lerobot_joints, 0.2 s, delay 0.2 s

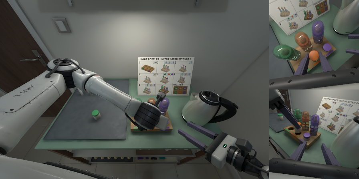R joints 47 87 -94 131 -57 -10 -64, 395 -199 90, 63 61 -47, 69 -72 -1, 63. L joints 86 14 -103 120 -130 82 96, 409 -27 104, 48 -14 -87, -29 -96 0, 40. Torso joints 382. Base. Head 12 44. Camera 150 17 555, 70 15 -69, 21 -98 0
{"right_j1.pos": 46.9, "right_j2.pos": 87.2, "right_j3.pos": -94.0, "right_j4.pos": 130.9, "right_j5.pos": -56.8, "right_j6.pos": -10.1, "right_j7.pos": -64.1, "right_grip.pos": 49, "left_j1.pos": 86.3, "left_j2.pos": 13.8, "left_j3.pos": -102.6, "left_j4.pos": 120.0, "left_j5.pos": -130.1, "left_j6.pos": 82.1, "left_j7.pos": 95.6, "left_grip.pos": 31, "t1.pos": 382.2, "forward.pos": 0.0, "left.pos": 0.0, "turn_left.pos": 0.0, "pan.pos": 11.9, "tilt.pos": 44.0}

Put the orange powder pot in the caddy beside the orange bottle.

{"right_j1.pos": 46.9, "right_j2.pos": 87.2, "right_j3.pos": -94.1, "right_j4.pos": 130.9, "right_j5.pos": -56.8, "right_j6.pos": -10.1, "right_j7.pos": -64.1, "right_grip.pos": 49, "left_j1.pos": 84.4, "left_j2.pos": 13.5, "left_j3.pos": -104.3, "left_j4.pos": 119.2, "left_j5.pos": -132.9, "left_j6.pos": 81.3, "left_j7.pos": 96.2, "left_grip.pos": 29, "t1.pos": 382.2, "forward.pos": 0.0, "left.pos": 0.0, "turn_left.pos": 0.0, "pan.pos": 11.8, "tilt.pos": 44.0}
